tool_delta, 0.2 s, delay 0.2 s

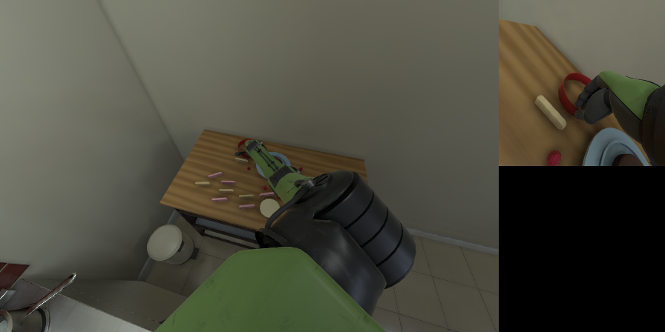R -2 768 633, -1 99 11, -8 -11 99, 6, tips 15 36 124, 23 58 126, 6 57 125, -10 42 57. Base. Camera 1689, 0 82 58, 100 0 0

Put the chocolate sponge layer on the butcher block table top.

R442468472507499528573t500460500i501539499m500540500r500498508
